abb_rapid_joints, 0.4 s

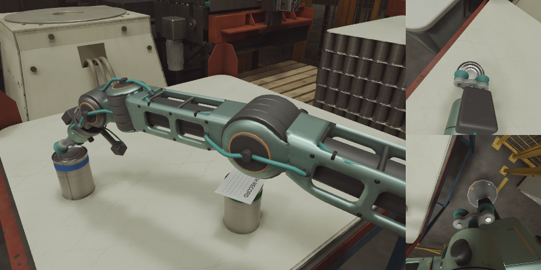R joints 157 -6 66 92 50 -65 18, 381 76 320, 0 0 -100, 0 -100 0, 40. L joints 122 63 -25 24 4 -32 -5, 407 1004 166, 30 68 -67, 91 -41 -1, 40. Torso joints 779. Camera -177 595 532, 87 14 -48, 15 -99 -1
T_ROB_R: MoveAbsJ [157.1,-5.8,66.4,91.6,50.1,-65.5,17.7], vmax, fine, tool0;
T_ROB_R: g_MoveTo 40.0;
T_ROB_L: MoveAbsJ [122.3,62.6,-24.9,24.3,4.3,-31.9,-5.1], vmax, fine, tool0;
T_ROB_L: g_MoveTo 40.0;
Set_torso [779.5];

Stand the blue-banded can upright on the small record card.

T_ROB_R: MoveAbsJ [157.1,-5.9,66.3,91.5,50.1,-65.5,17.6], vmax, fine, tool0;
T_ROB_L: MoveAbsJ [116.7,63.8,-21.5,23.4,2.7,-28.6,-3.3], vmax, fine, tool0;
